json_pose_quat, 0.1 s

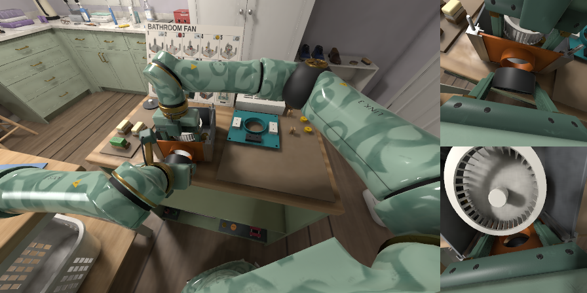R 501 0 911, -10 3 -99, -35 -94 1, 80. L 433 27 906, 63 -22 -74, -34 -94 -1, 77. Base. Head -17 50. Camera 186 -22 1263, 61 -19 -77, -29 -96 0
{"right": {"position": [0.501, 0.000, 0.911], "rotation": [0.006, -0.983, 0.176, 0.053], "gripper": 0.080}, "left": {"position": [0.433, 0.027, 0.906], "rotation": [0.059, 0.919, -0.162, 0.355], "gripper": 0.077}, "base": [0.000, 0.000, 0.000], "head": [-0.296, 0.874]}

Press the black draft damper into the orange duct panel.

{"left": {"position": [0.438, 0.025, 0.906], "rotation": [0.059, 0.919, -0.161, 0.355], "gripper": 0.067}}
